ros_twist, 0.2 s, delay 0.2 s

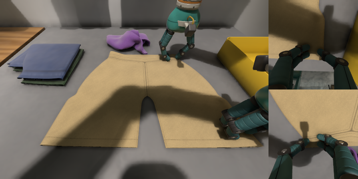R 541 -140 798, 0 0 -100, 0 100 0, 19, tips 0 -19 144, 12 18 146, -12 17 145. L 273 -224 797, 1 0 -100, 0 -100 0, 19, tips 0 19 145, 12 -17 145, -12 -17 145. Base. Head 0 50. Camera 184 0 1030, 64 0 -76, 0 -100 0

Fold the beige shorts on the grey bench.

right_twist: {linear: {x: 0.000, y: 0.000, z: 0.005}, angular: {x: 0.00, y: 0.00, z: 0.00}}
right_gripper: {position: 0.026}
right_thumb: {thumb_x: 0.000, thumb_y: 0.041, thumb_z: -0.012}
right_index: {index_x: 0.000, index_y: -0.039, index_z: -0.008}
right_middle: {middle_x: 0.000, middle_y: -0.031, middle_z: -0.008}
left_twist: {linear: {x: 0.000, y: 0.000, z: 0.000}, angular: {x: 0.00, y: 0.00, z: 0.00}}
left_gripper: {position: 0.025}
left_thumb: {thumb_x: 0.000, thumb_y: -0.036, thumb_z: -0.011}
left_index: {index_x: 0.000, index_y: 0.035, index_z: -0.004}
left_middle: {middle_x: 0.000, middle_y: 0.035, middle_z: -0.004}
cmd_vel: {linear: {x: 0.000, y: 0.000}, angular: {z: 0.00}}
head: {pan: 0.00, tilt: 0.00}
